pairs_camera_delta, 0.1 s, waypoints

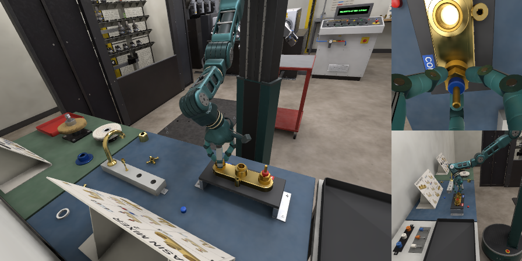R 84 101 661, 10 84 54, -91 29 -29, 26, tips 0 -21 153, 18 11 153, -19 11 153. Base. Camera 568, -10 -84 -54

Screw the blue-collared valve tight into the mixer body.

position x=+0 y=+1 z=+1 rotation rx=+4.0 ry=+32.2 rz=+20.7 grip=-17 thumb thumb_x=+0 thumb_y=+11 thumb_z=-5 index index_x=-12 index_y=-7 index_z=-6 middle middle_x=+10 middle_y=-6 middle_z=-6 | base forward=+0 left=+0 turn_left=+0.1
